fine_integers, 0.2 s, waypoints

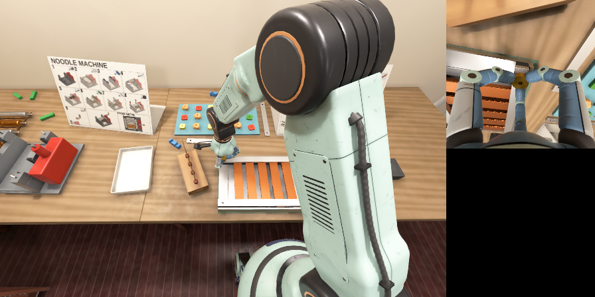R 405 211 46, 0 0 -100, 95 -32 0, 22, tips 0 -19 131, 17 8 132, -17 9 132. Base. Head 0 57. Camera 38 210 696, 54 0 -84, 0 -100 0
40492,21073,4608,25491,18290,-12,2176,0,-1929,13146,1660,840,13158,-1652,888,13212,0,0,0,13,10016

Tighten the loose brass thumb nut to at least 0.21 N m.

40602,21082,4709,29111,11731,-35,688,0,-1009,12580,246,279,12207,-241,86,12208,2,-7,0,17,10013
